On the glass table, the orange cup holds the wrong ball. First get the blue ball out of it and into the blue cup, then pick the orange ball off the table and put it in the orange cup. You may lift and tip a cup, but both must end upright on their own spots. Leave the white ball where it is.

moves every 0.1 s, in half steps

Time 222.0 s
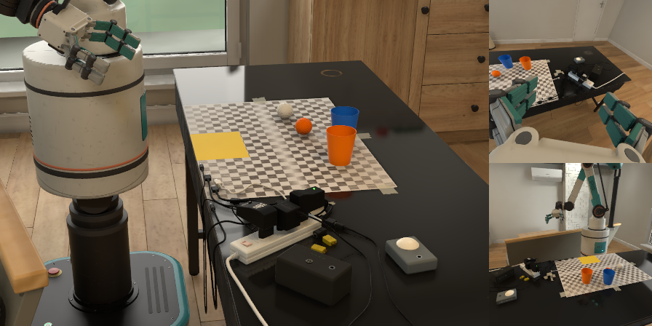C524 R445607600585547475468508406120e405489678

R501498503
R501502503
R499516502e500518500
R499532502e500536500
R499544502e499546497
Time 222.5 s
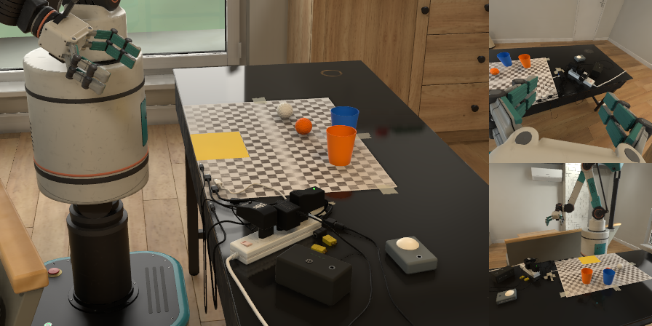C524 R445613600585547475468508406120e405493678

R501550503e496546488
R501542503e498540492
R499534502e502538501
R501534503e503538507
R501528503e502536511
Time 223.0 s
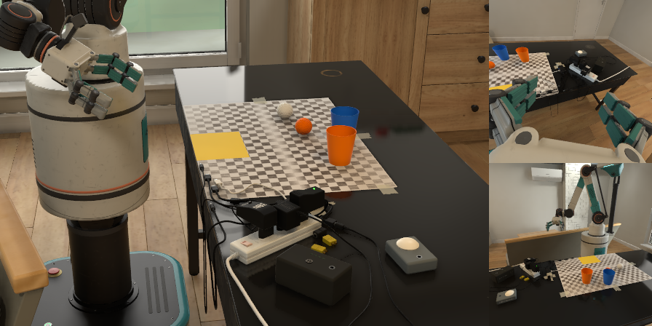C524 R445624600585547475468508406120e405505676

R499514502e503522517
Re502508508
hold
hold
R516500508499498502500
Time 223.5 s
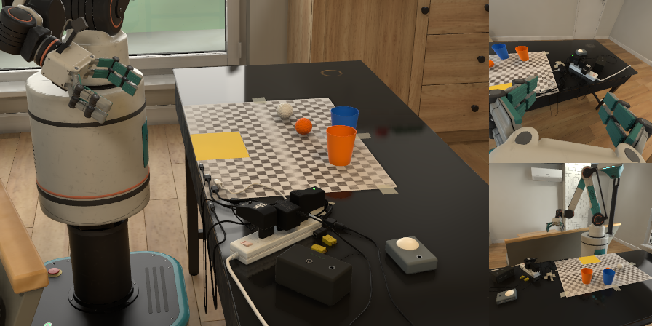C524 R445626600585548475468508405120e405508679

R533504515499498504500
R553506526500496507500
R567508533499494509500
R581512538499492512500
R589514540501492513500
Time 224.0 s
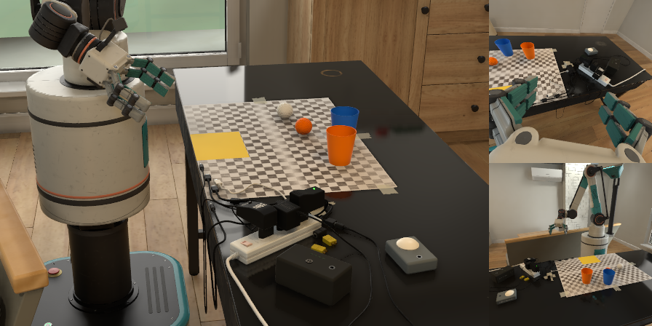C524 R463629608581555480473505404120e411506684

R592512543499492512500
R592512543499490512500
R592512543499490512500
R592512543499490512500
R591512544502492511500
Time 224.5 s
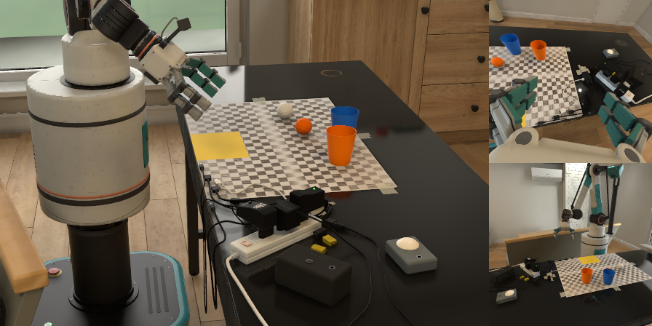C524 R489633620575564487481502402120e419505689

R590512541502492511500
R590512541499490512500
R592514543499490512500
R592512543501490510500
R593512541501490510500
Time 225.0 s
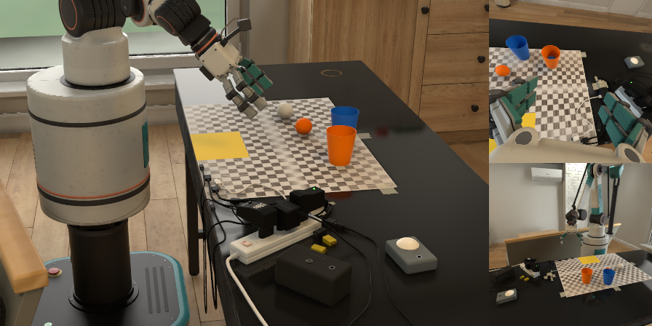C524 R515638632568573493489500401120e427506690

R591512540499490512500
R590512541501492513500
R587512539502492511500
R584510537502490508500
R570508533500492507500
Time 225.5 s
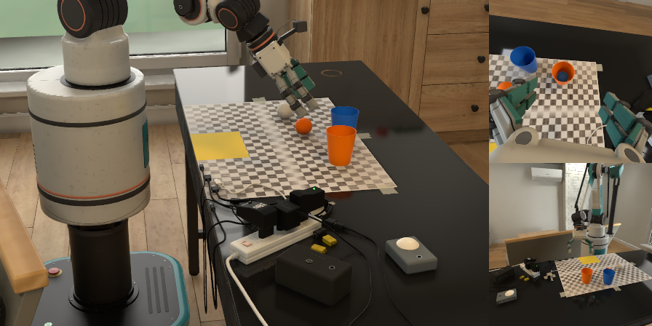C524 R540642643559580498497500400120e440509689

R557506526500494507500
R540504520501496506500
R527502513
R512498508500498500500
hold
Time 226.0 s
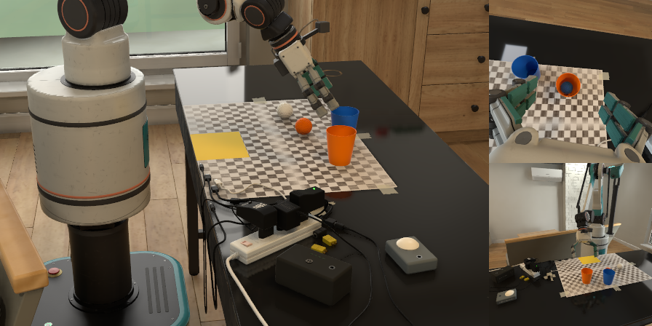C524 R548643646556583500500500400120e446511689

hold
R497498501
hold
hold
R497496501
R497494501
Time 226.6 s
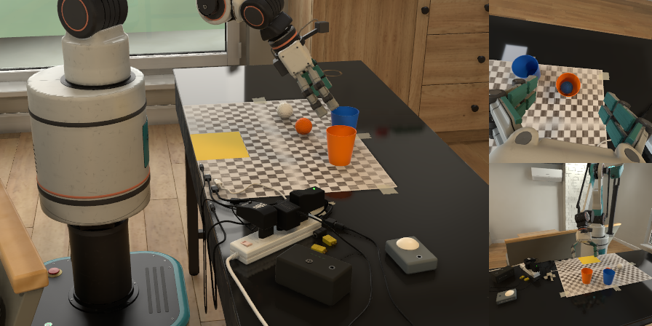C524 R548643646556583500500500400120e446511689

hold
hold
hold
R506508502
R517520504500500500480
R527534503
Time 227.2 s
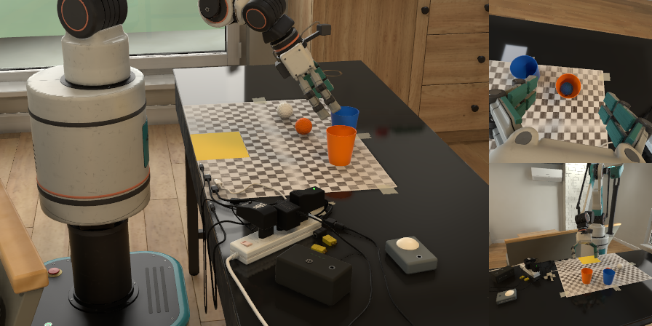C524 R550645647556583500500500400120e449512687

R531544504500500500468
R531544504
R528538502500498500500
R519526501
R512518501
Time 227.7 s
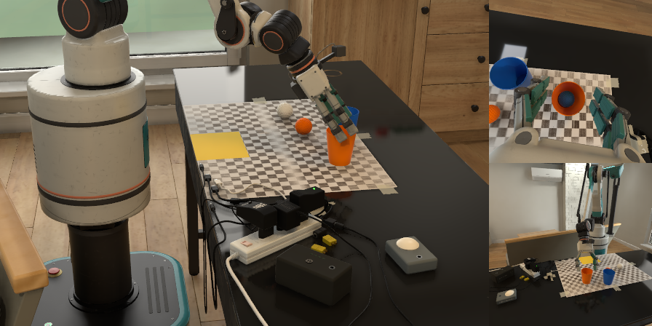C524 R558657647556583500501500400088e461520682

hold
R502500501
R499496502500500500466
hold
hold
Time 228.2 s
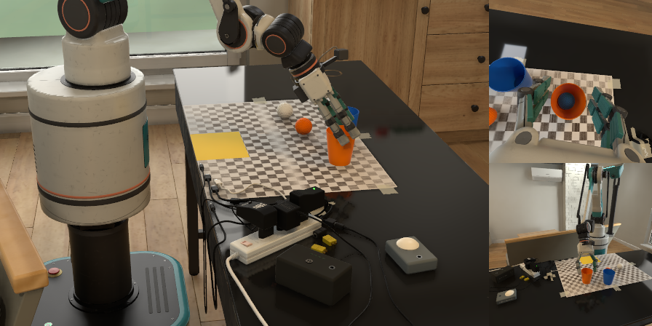C524 R559658647556583500501500400073e463521681

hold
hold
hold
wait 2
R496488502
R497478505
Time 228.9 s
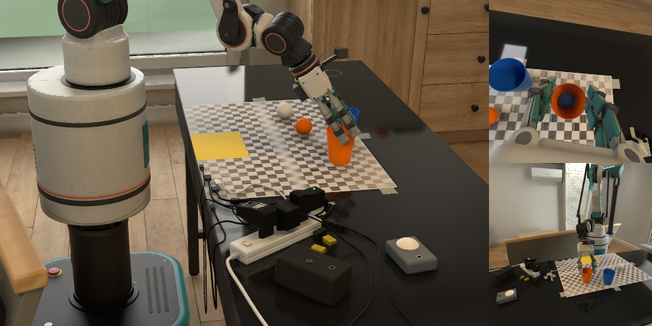C524 R559657647556583501501500400064e462520682

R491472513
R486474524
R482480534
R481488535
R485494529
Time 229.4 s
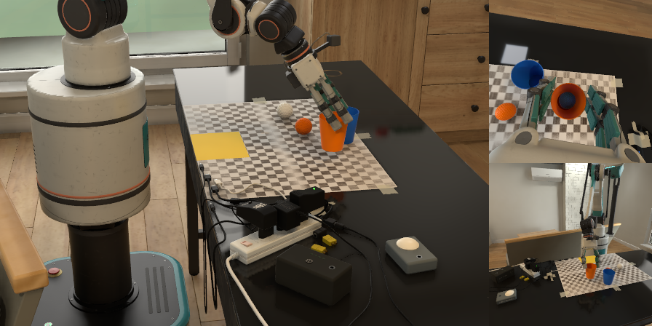C524 R555652654556583500501500400066e456516687

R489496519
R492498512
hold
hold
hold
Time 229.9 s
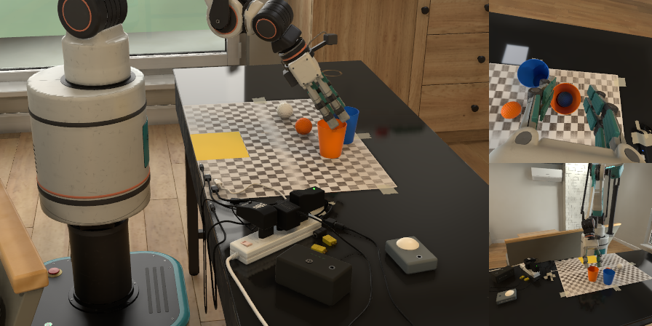C524 R554652656556583500501500400057e456515688

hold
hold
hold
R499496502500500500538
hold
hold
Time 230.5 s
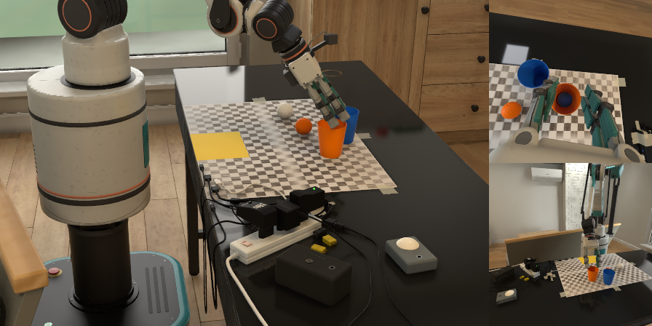C524 R554652656556583501501500400061e456515688

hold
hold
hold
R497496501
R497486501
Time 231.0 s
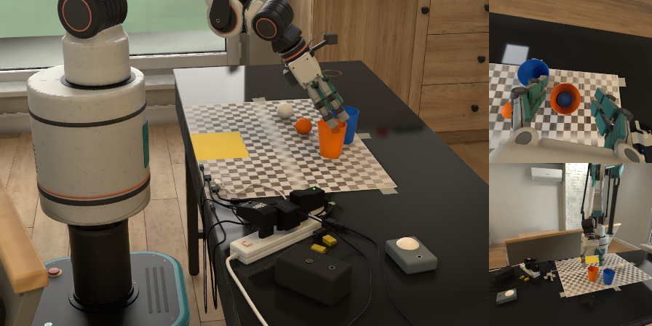C524 R554652656556583501501500400092e456515688

R497474501
R492460502500498500500
R483454503500496500518
R471468504500496500500
R465486505500494500500
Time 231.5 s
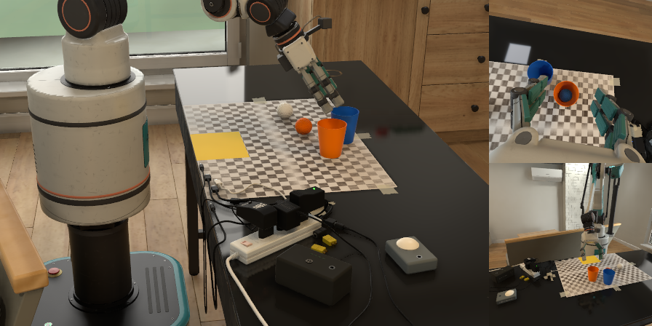C524 R549643657556583502504500400098e447510692

R469496503
R476502503500496500500
R488502504
hold
hold
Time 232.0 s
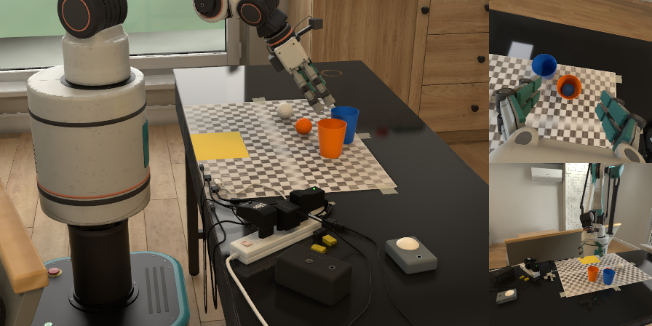C524 R546644657556583504507500400110e444510692

R504508501
R513520502499500502486
R522532503
R527540503500500500477
R526540501
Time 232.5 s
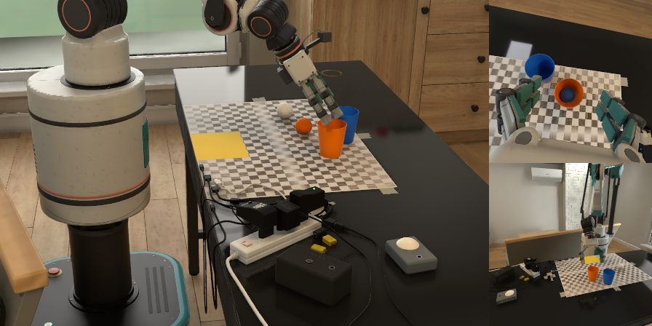C524 R551653658555583503506500400110e453514688

R523536501
R518526502
R511516502
R503506502
hold
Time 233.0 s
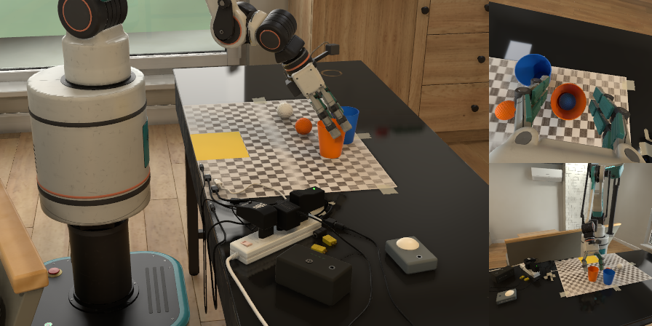C524 R555659658555583503507500400087e461519685

hold
R497496501500500500467
hold
hold
hold
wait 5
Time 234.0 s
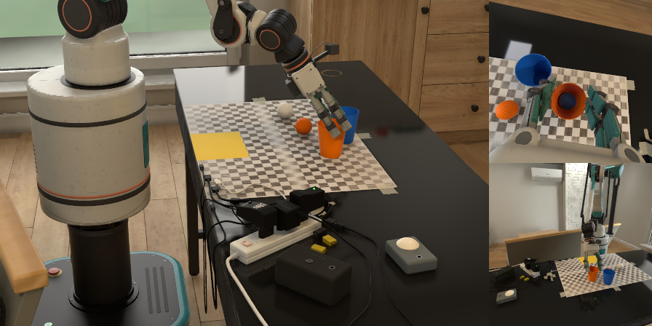C524 R555658658555583504507500400065e461519685

hold
hold
hold
R497484501
R498470499
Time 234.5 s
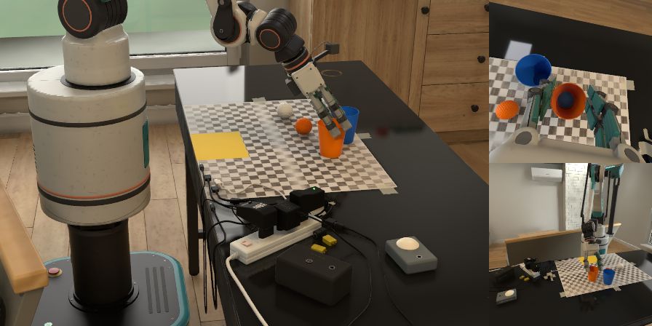C524 R555657658555583504507500400065e460518686

R494468494
R491474492
hold
R498494499
hold
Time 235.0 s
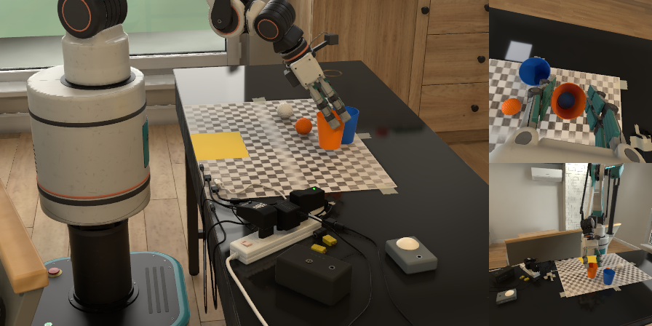C524 R554652656555583504507500400065e456515687

hold
R498496503497498505500
R501494506493494510500
R506492509489490512500
R507490512486488517500
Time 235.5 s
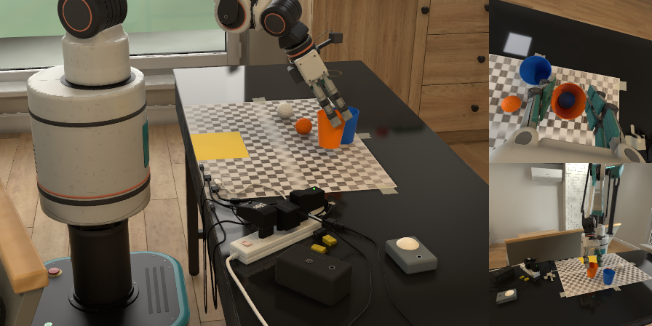C524 R555652657550587502511496401065e456515689

R508490513483486522500
R508492513482484524500
R507492514480484525500
R507492514480484525500
R507492514480484525500
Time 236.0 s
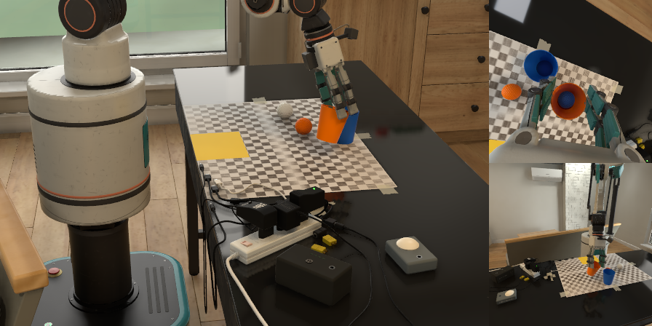C524 R558650661529595491528482406065e458515694

R507492514482482524500
R504494515482482524500
R503494514480484525500
R503494514480484525500
R503494514480484525500
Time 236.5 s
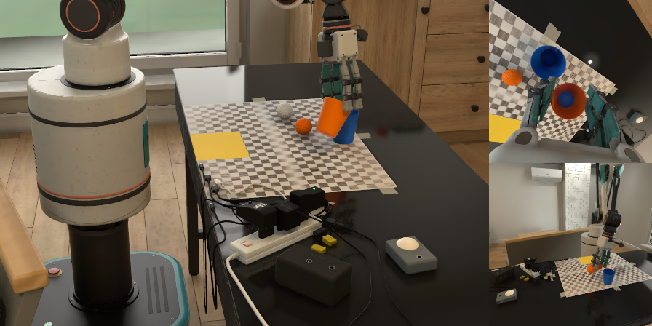C524 R559649664508597476549475416065e465518699

R501496513480484525500
R501496513480484525500
R499496512482482527500
R498496513482482527500
R499498512482484524500
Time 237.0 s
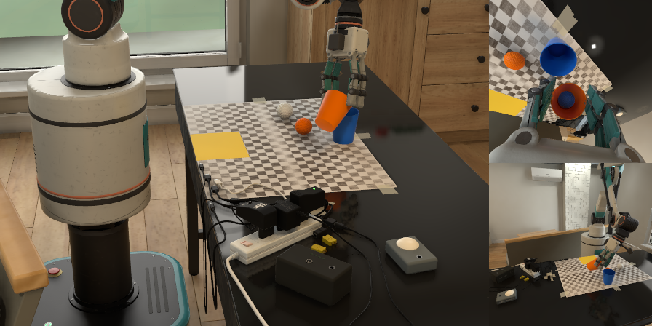C524 R560649668490590458568475431065e473523704

R498498511482484524500
R498500511480484525500
R498500511480484525500
R501500510480484525500
R502502508480484525500
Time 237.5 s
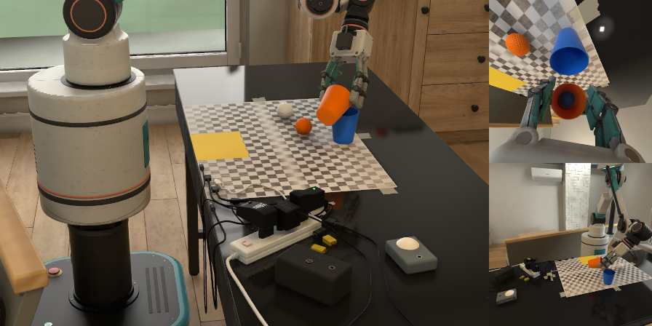C524 R560649671478577439583482447065e482530710

R503504507483484522500
R504504505484486520500
R502502504486490517500
R501502503491492513500
R499500502492492512500
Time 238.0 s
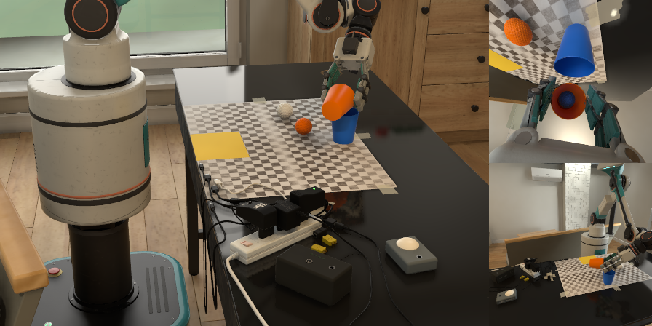C524 R561651672474563427591491460065e489537714

R501498503491492510500
R502498504492494509500
R501500503493494510500
R500500500493494510500
R500498500493494507500
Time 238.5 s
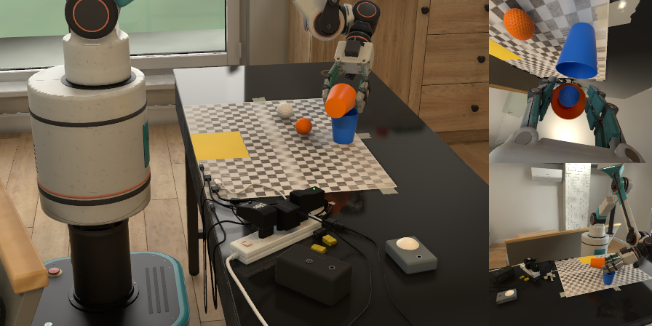C524 R561651673473554420594498467065e492541716

R499498502494496506500
R499500502497496505500
R500498500498498503500
hold
hold
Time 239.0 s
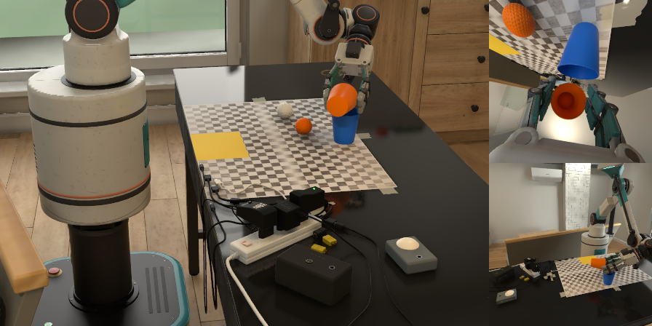C524 R561651673473550418595500469065e494543717

hold
hold
R498496499506500499500
R497496498512500496500
R494494494520500492500
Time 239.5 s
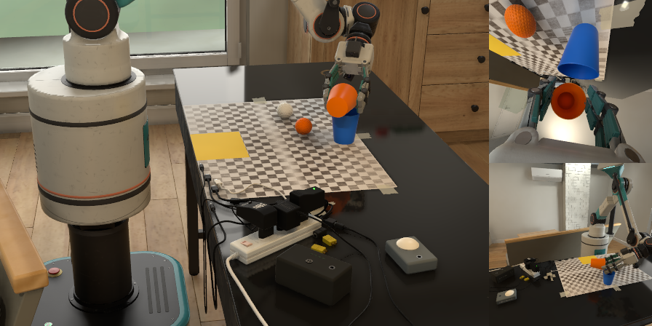C524 R561651673474554420595500469065e492541716

R497492491526500491500
R495490489531500490500
R495488489534500489500
R493488488535500487500
R496488488533500486500
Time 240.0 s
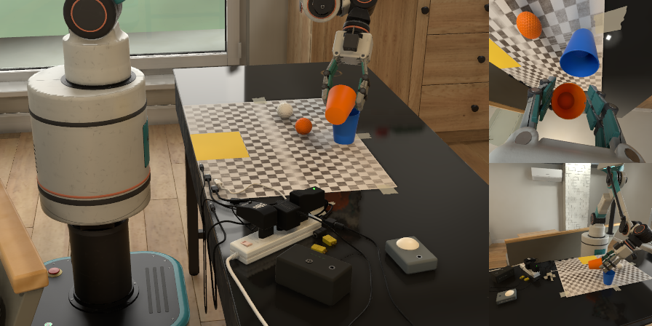C524 R560649670480577440595501469065e482530709

R495490487530504484500
R496494485525512481500
R496496481521518480500
R497498479519522479500
R496498481517524478500
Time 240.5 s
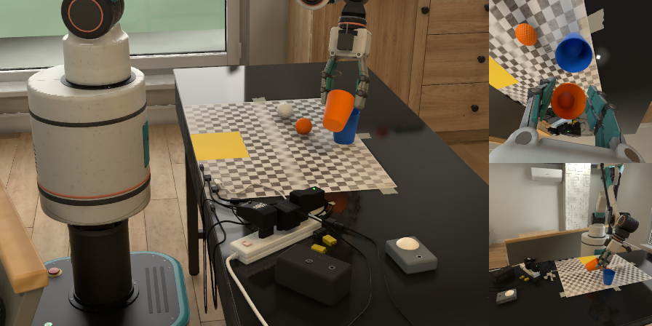C524 R560648666489592462590493456065e473523702

R496498481515524478500
R496498481515524478500
R496498481516524477500
R496496481516524477500
R495496479516524480500
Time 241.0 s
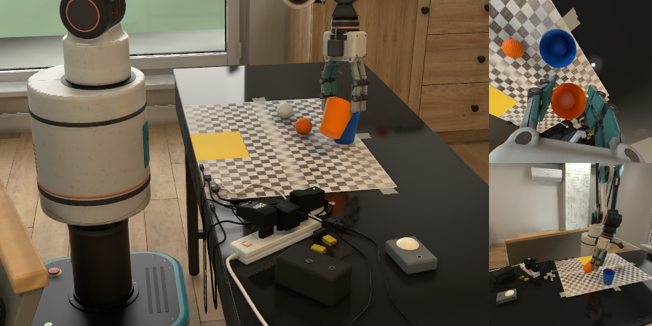C524 R559649660502598478574484435065e467519697

R496498481516524480500
R496498481516524477500
R496498481516524477500
R496500481517524478500
R498502482516524480500
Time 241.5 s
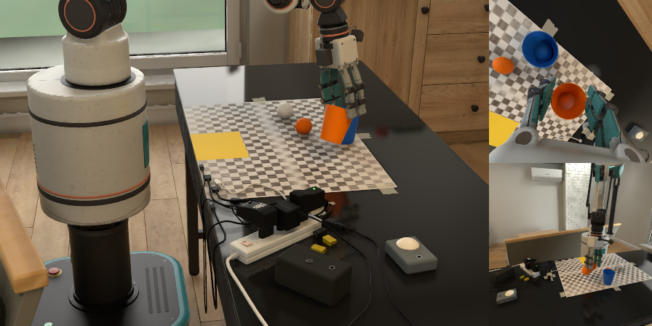C524 R559649654519598492553483417065e461517691

R496502481515524478500
R495504482515524478500
R497506483517524478500
R497508486517524478500
R497510486515524478500
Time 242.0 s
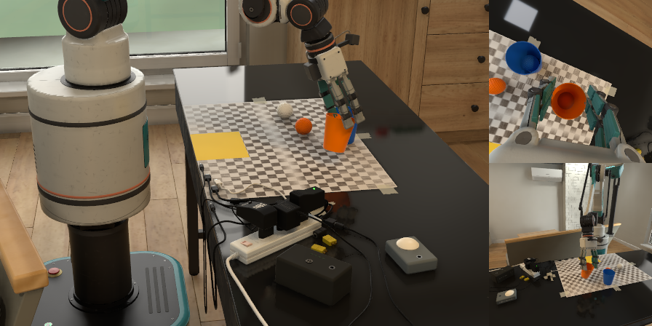C524 R559652649538592501528490405065e459517686

R498512489513522480500
R499512494513520480500
R498512496511518483500
R498512499511514488500
R499516502507510493500
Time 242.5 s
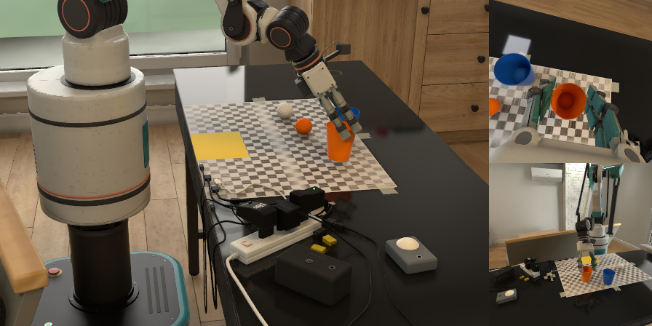C524 R559656647553584504509499400065e461519682

R497518501502506497500
R497510501501502498500
hold
hold
R499496502
